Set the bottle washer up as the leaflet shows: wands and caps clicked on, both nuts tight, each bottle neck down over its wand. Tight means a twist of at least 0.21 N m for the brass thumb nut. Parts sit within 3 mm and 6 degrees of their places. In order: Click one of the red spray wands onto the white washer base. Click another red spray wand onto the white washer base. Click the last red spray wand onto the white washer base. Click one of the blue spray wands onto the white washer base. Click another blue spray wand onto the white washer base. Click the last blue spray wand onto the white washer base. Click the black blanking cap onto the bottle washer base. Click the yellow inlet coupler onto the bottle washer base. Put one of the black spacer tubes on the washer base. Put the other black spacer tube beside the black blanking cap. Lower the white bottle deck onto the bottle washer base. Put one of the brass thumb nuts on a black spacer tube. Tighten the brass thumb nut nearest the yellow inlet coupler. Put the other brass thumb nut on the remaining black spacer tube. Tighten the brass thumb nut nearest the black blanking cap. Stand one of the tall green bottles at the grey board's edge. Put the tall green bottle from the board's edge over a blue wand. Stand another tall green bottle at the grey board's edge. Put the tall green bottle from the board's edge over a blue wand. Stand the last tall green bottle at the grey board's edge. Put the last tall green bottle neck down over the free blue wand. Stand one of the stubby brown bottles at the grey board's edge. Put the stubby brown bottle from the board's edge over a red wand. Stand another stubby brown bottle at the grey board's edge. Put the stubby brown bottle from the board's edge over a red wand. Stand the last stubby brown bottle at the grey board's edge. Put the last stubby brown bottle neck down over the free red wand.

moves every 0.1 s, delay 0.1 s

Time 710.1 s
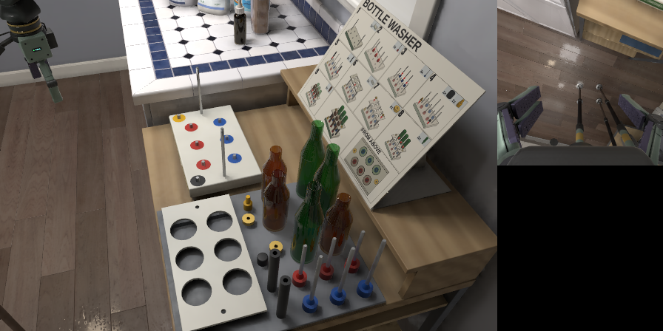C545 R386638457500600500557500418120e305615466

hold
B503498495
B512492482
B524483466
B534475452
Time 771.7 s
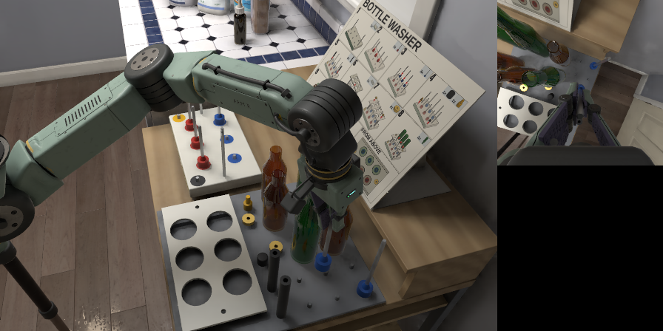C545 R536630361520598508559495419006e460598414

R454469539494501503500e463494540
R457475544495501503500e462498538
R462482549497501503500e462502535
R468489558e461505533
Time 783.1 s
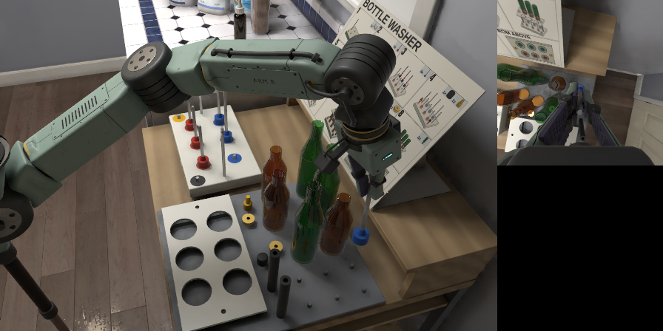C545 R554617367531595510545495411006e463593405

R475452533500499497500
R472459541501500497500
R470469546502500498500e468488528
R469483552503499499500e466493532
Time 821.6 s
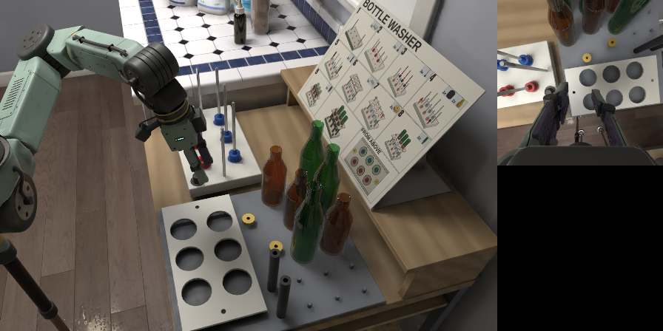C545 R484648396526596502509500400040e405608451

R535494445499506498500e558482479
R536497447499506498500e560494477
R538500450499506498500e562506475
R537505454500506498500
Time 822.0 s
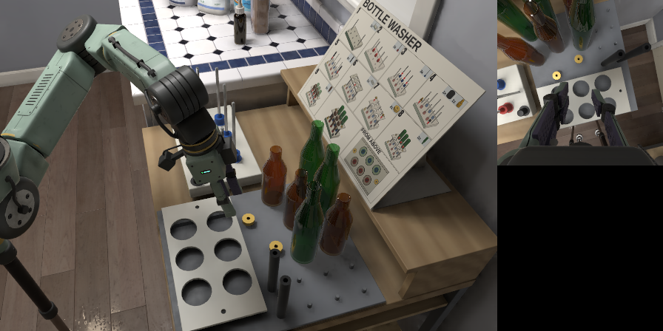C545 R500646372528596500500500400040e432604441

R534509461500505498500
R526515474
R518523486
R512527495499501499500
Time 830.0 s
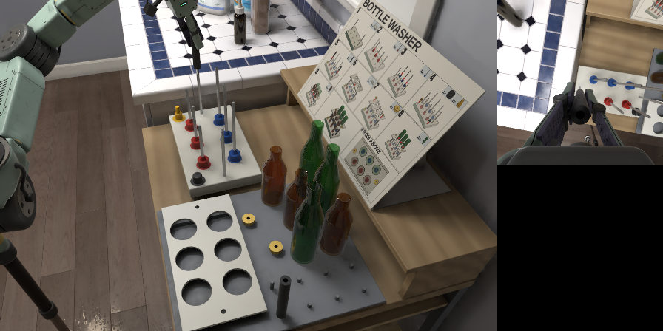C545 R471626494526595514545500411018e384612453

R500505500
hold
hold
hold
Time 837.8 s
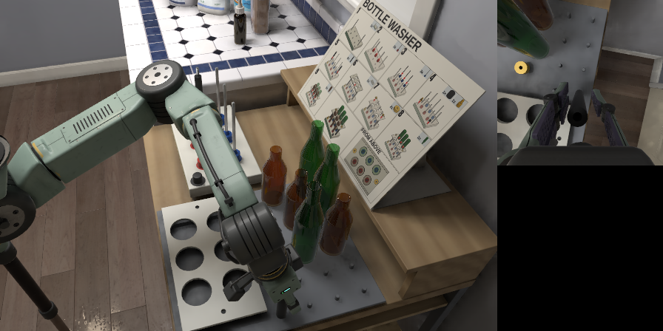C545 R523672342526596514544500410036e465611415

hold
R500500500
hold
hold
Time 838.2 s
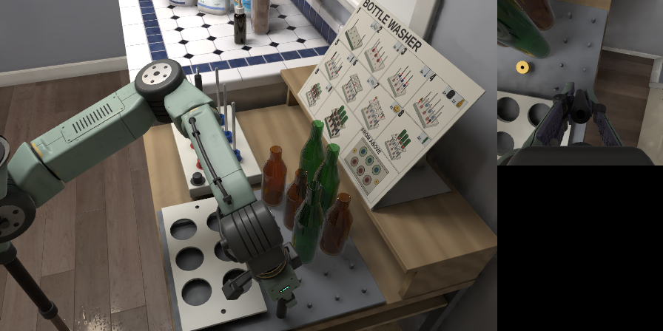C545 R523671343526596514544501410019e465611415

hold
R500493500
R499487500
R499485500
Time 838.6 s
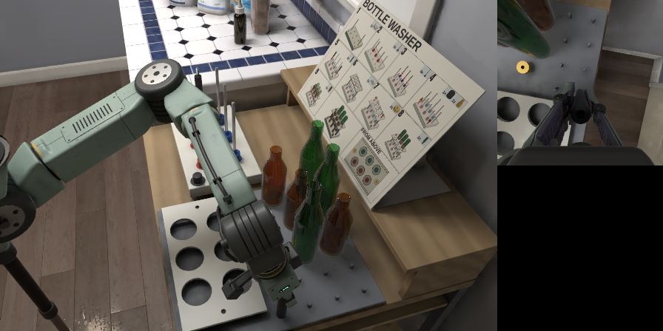C545 R523669343526595513544500410018e465609415

R499486500e497490499
R499483500
R499479501
R496474510
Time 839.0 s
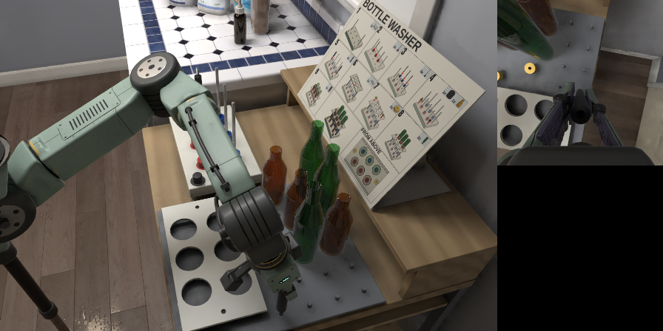C545 R522662343526596513544500410018e464605415

R491468521
R487466532e474486524
R485465539500500500500e469486528
R486467541e469491527
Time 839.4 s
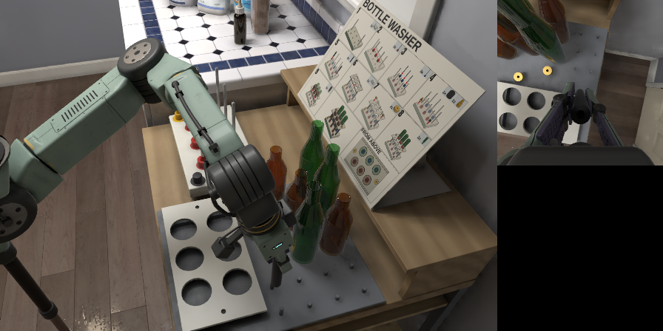C545 R517646356527595513544500410018e453600424

R487470542500500500500e469494525
R486471544e467496525
R484472545e467498523
R484472544e467499521
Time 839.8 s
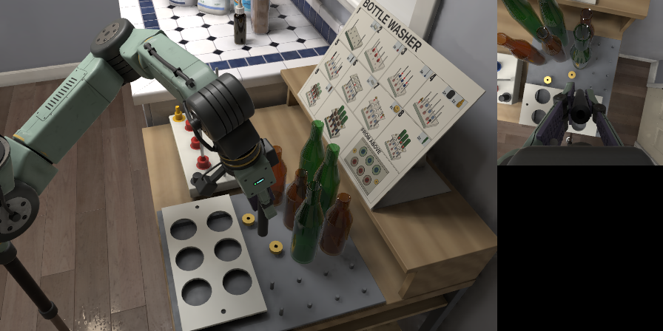C545 R510633375528595512544499410018e438598435

R485471543499500500500e468499518
R486470544e470500516
R487472545e473500513
R487475547e473501512
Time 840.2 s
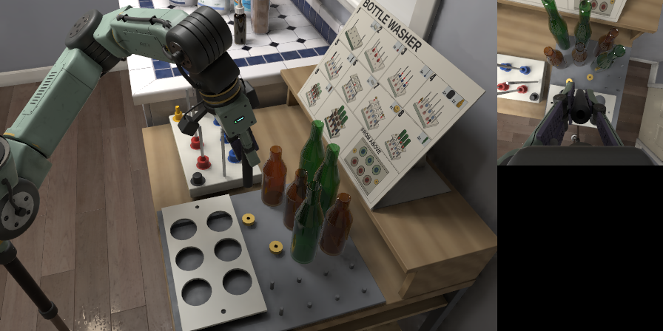C545 R504621392528595511544498410018e424598442

R484479548e472502511
R482486549e469503511
R481492550502499501500e461497508
R482498548e462498507
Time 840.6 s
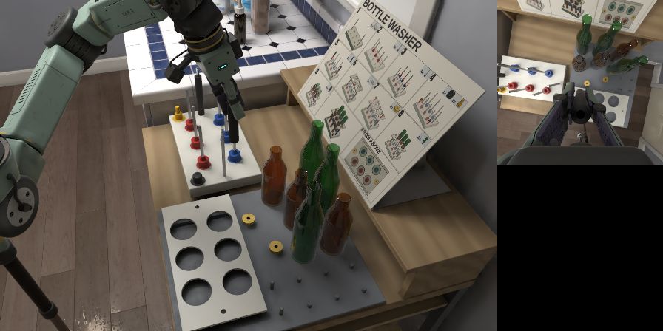C545 R496613413528595511544498410018e409599447

R484504542e471507508
R490514531
R497521518501499500500
R500521508e492507503
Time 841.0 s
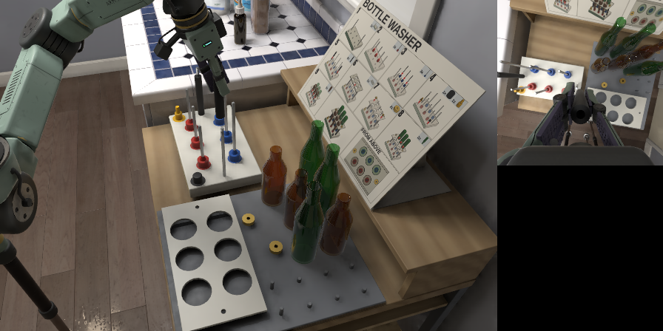C545 R490617429527595513544499410018e400604450

R500517501e492501501
R500508499e496499500
hold
R500500500
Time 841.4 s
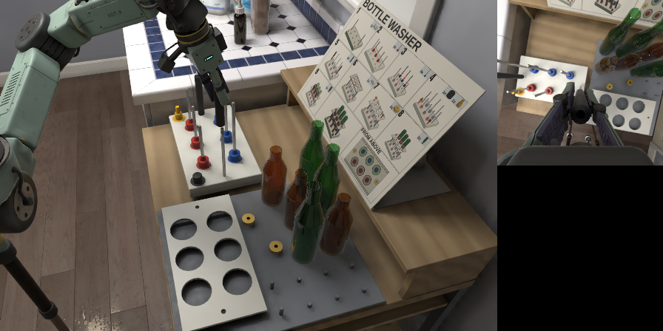C545 R490623430527595514545500411018e398604451

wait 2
R500501499
R501503499
R502505499
R501506499
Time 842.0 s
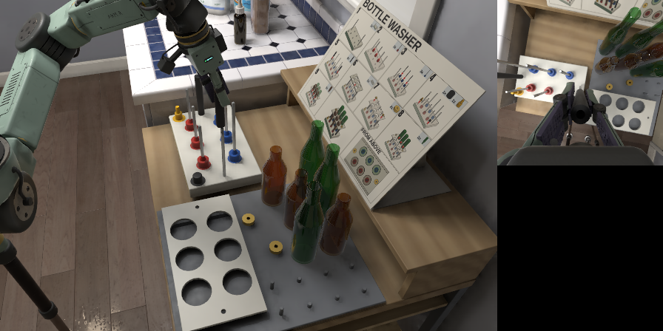C545 R490624430527595514545500411018e398605451

R500506500
R499505500
R499506500
R500505500
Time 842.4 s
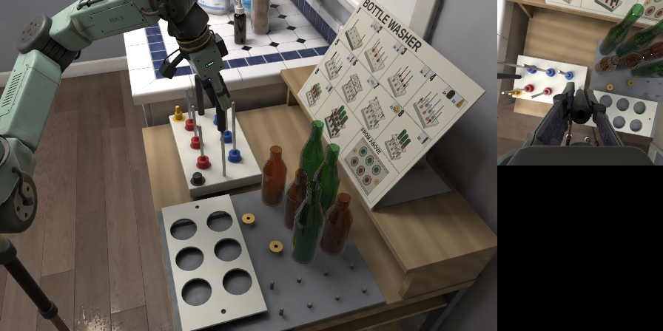C545 R491626430527595514545500411018e397606451

R500503500
hold
hold
R500501500
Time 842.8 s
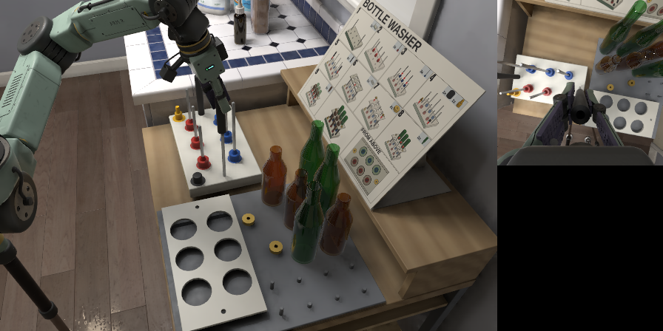C545 R491627430527595514545500411018e397607452

R500509500
R501519499
R501527499e496513504
R500532498e495514504
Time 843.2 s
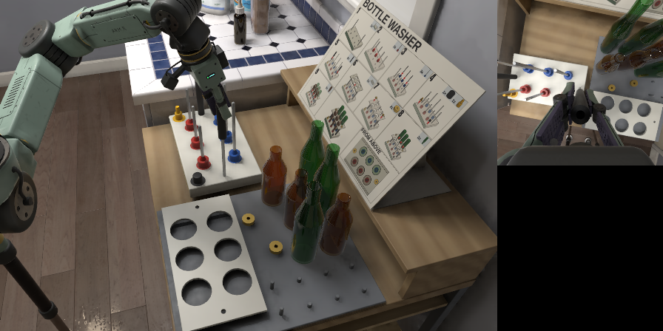C545 R491635430527595514545500411018e397611453

R500533498e495515504
R500533498
R499534497
R499534497
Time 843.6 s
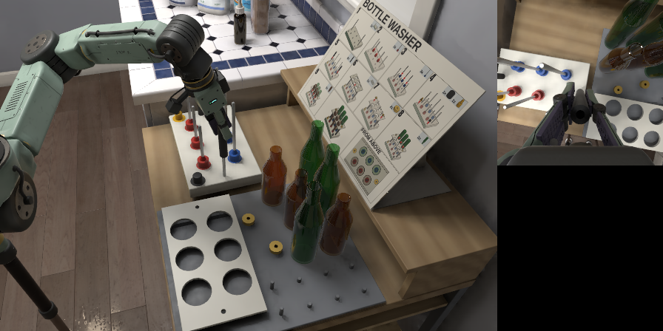C545 R491650430527595514545501411018e394618455

R499532497e495516503
R499529498e496514502
R500522498e497512502
R500514498
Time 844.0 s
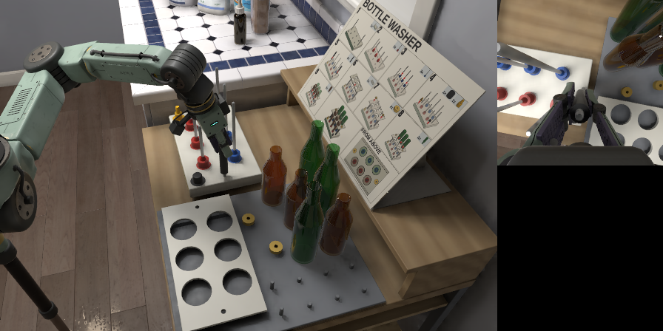C545 R491662430527595514545501411018e393624455

R500507498
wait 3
R500500500500500500500
hold
hold
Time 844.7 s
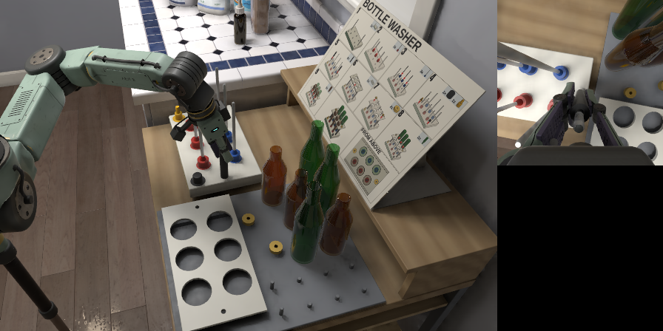C545 R491664430527595515545501411018e393625456

hold
R500500500500500500522
hold
hold
R500499500
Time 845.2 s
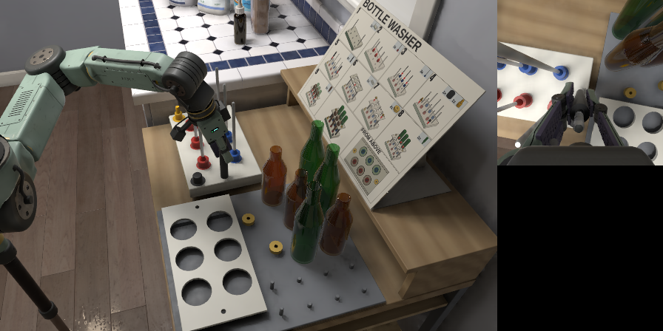C545 R491664430527595515545501411029e393626456

hold
hold
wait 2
R500497500
R499487500499500500500
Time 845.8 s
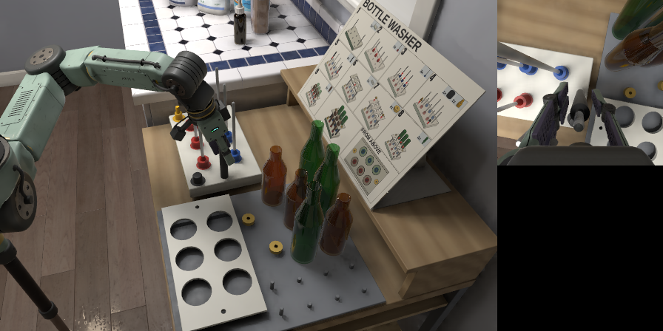C545 R491664430527595515545501411040e393625456

R498477500
R499471499
R500468499e505482497
R500465498500500501500e505478496
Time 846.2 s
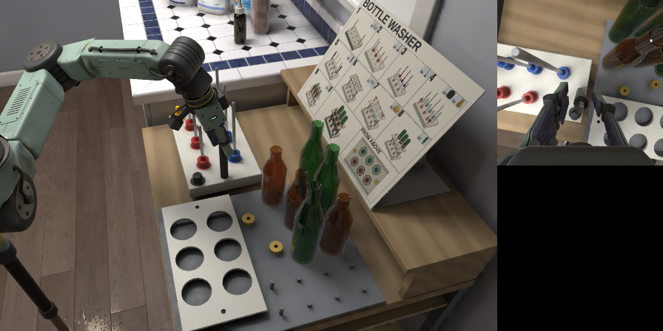C545 R491651430527595514545500411040e394619455

R499468498e505481496
R499474497e504487497
R499483497500501501500e503491498
R500493498e502495499
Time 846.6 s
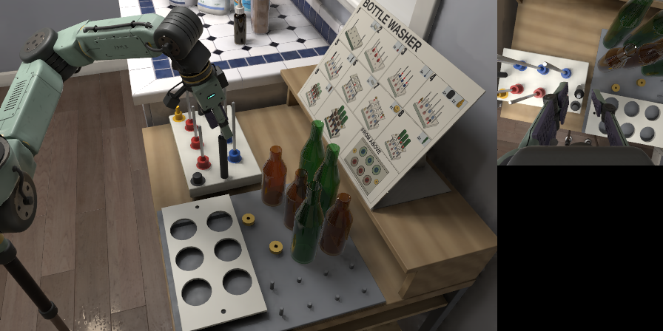C545 R490641429526595514545500411040e396613453

R501498500500500500500e500499500
Re499500500
R500500500
R498502496500500501540
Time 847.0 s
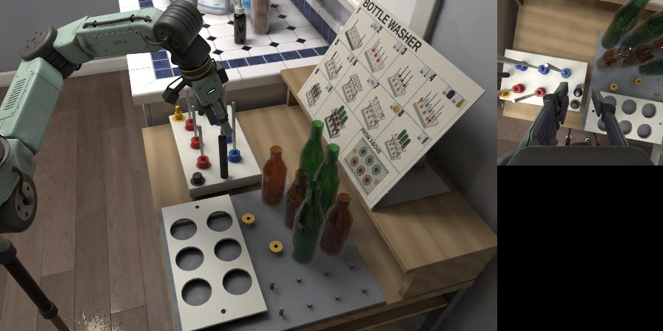C545 R490639428526596513545500410040e396612453

R495507486499501502540
R492511476499502503540
R489515466498503505540
R487519460498503506540e512499499
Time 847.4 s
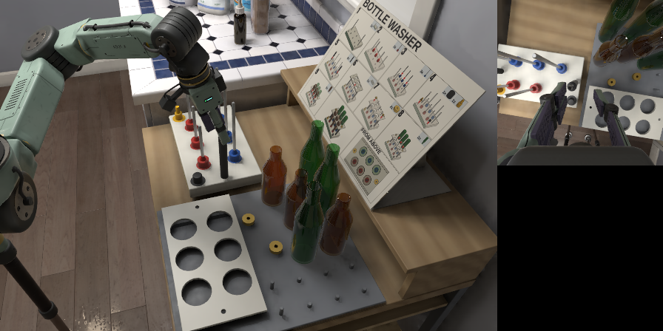C545 R487643419523597512542501409061e398613453

R485525455497504508540e515500499
R487522456496504507540e517499498
R487521456496504507540
R486522456497504507535
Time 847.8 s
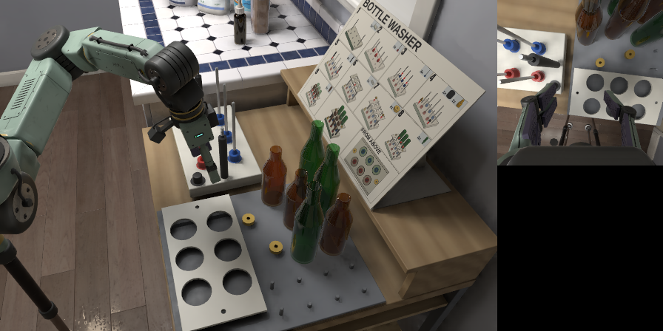C545 R482652402515599508537502407090e406612452

R486524458497504506500
R487525460497503506500
R490527462497503506500
R492531464497504505500e528507493
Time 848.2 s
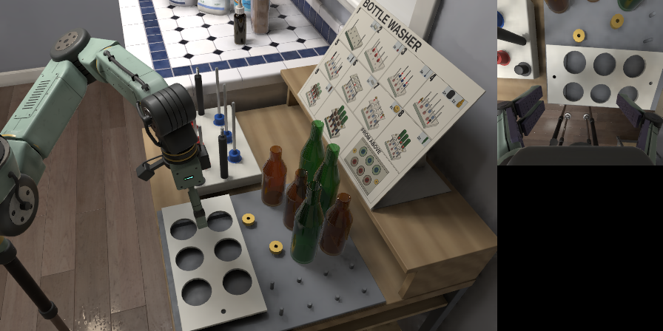C545 R476665381504600503532502405120e418614450

R493532471497503504500e523508493
R494530478498502503500
R496525488
R499518496
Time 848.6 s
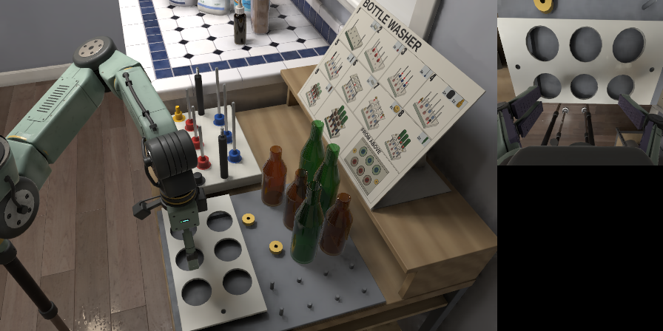C545 R474677371500600501528501404120e427618448

R500509499499500500500
hold
hold
R502504501
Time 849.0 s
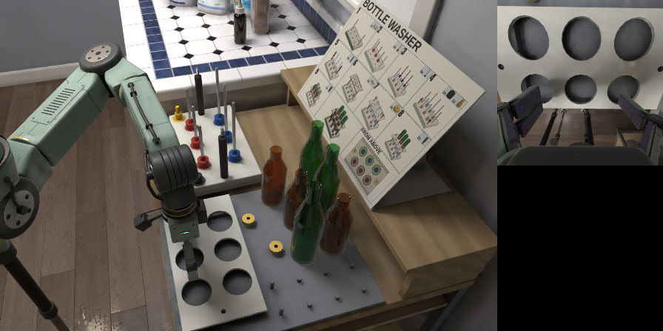C545 R473680371500600500528500404120e427620448

R504510501
R503512500500501500500
R501513500
R501512500
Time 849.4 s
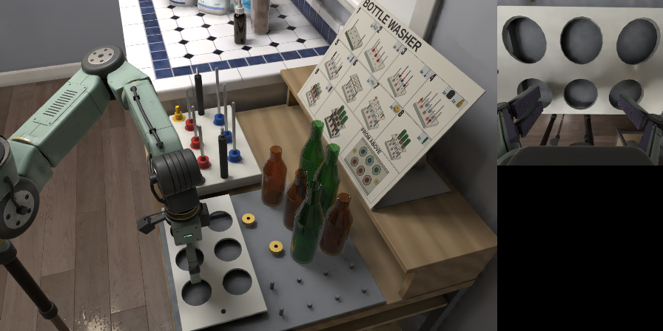C545 R475684371500600500528500404120e428622448

R500511500
R500506500
hold
R500500500
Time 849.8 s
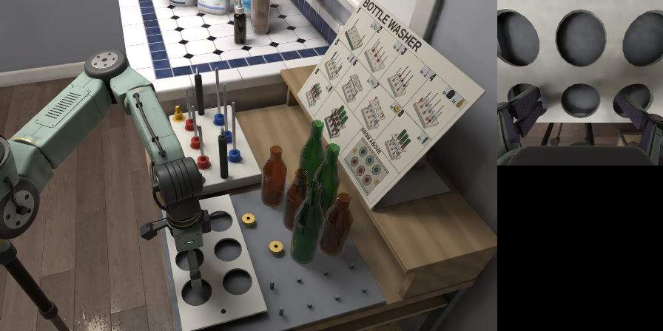C545 R475688371500600500528500404120e428624449

hold
R500500500500500500460
R500500500500500500460
R500500500500500500460
R500500500500500500460
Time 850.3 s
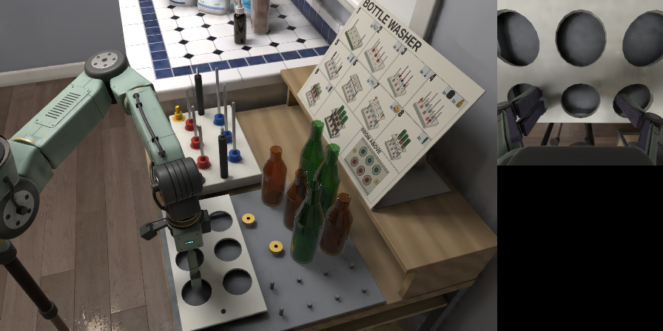C545 R475688371500600500528500404109e428624449

R500500500500500500460
R500500500500500500460
R500500500500500500490
R500500500500500500490
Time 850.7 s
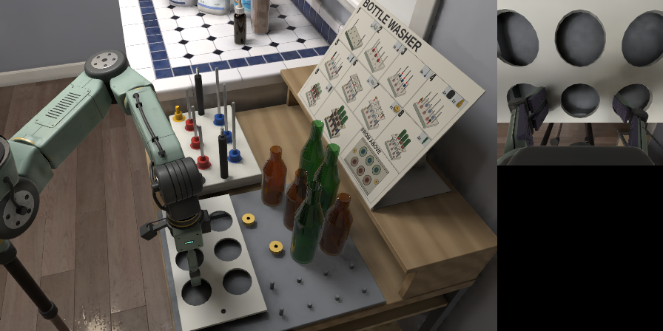C545 R475688371500600500528500404098e428624449

R500500500500500500490
hold
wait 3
R499490500
R497477501500499500500e495486500
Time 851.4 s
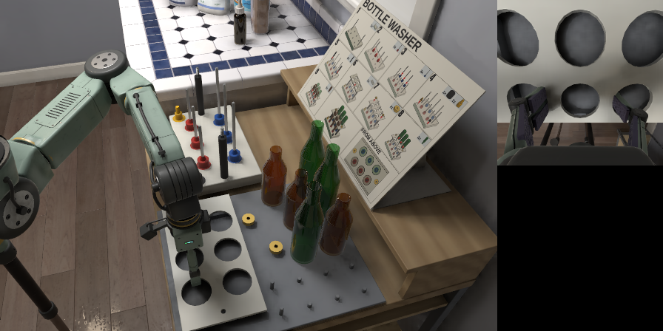C545 R475688371499600500528500404098e428623449

R492465507501498499500e486479502
R488456513501498499500e477477504
R484454517501498499500
R483454519502497500500
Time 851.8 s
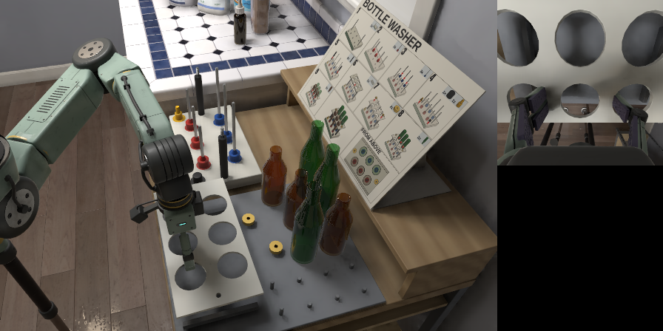C545 R469669376502600501531501405098e418614450

R486455524502497500500
R489455529501498500500
R493460535e462485502
R496464539500499500500e459481499
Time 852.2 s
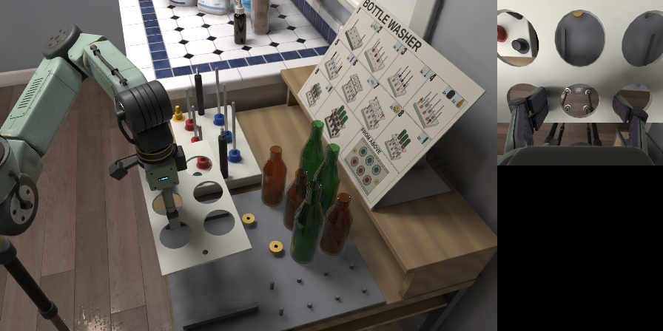C545 R464651386502600502533502406098e403608452

R499471543e465490499
R502475547500500500500e467489497
R505478551e473492497
R506480552500500501500e478489495
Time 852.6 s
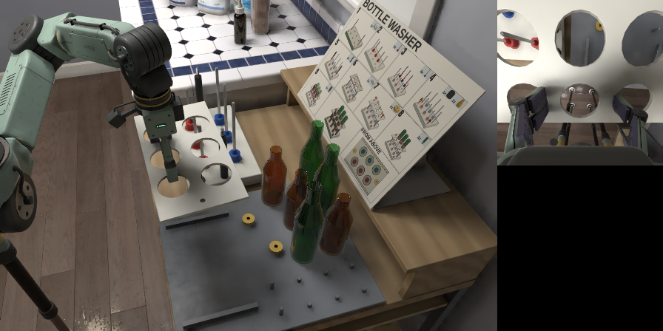C545 R464639406502600501533501406098e389604451

R507484551499501501500e483488494
R508486550e491496498
R508490551501501500500e498503501
R508495552501501500500e498498499
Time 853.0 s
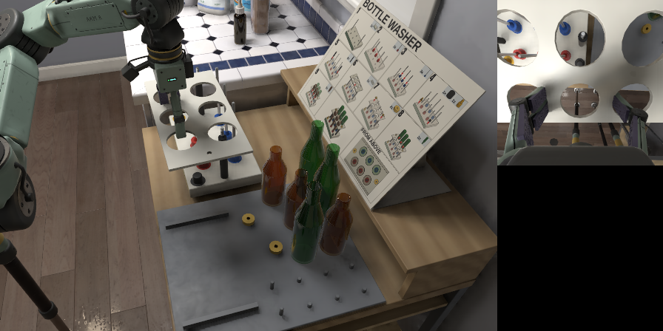C545 R467632429500600499532499405098e385603450

R508500554501501500500e497493497
R509504556501501500500e501497499
R508512546501501499500
R506519533
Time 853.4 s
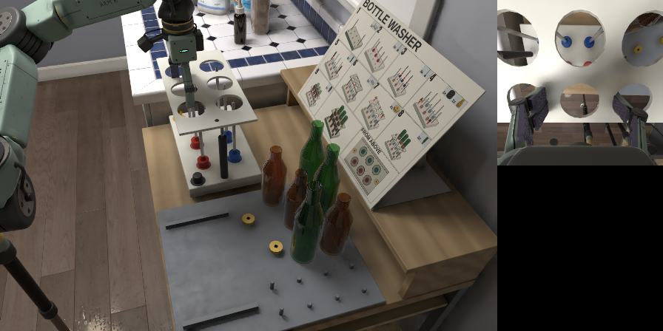C545 R470633452499600499530499405098e385603450

R503521517
R500520505
R500518501
R501514500e497505501
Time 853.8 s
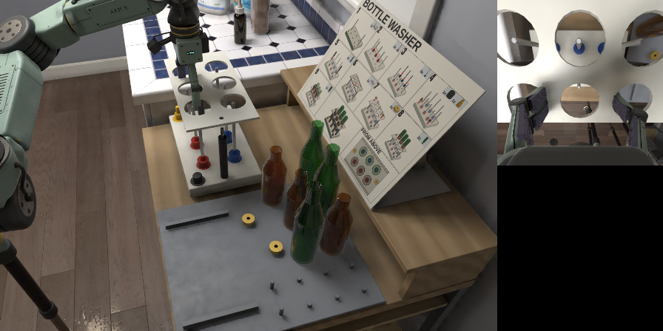C545 R470642458500600500530500405098e384608452

R501508500
hold
hold
hold
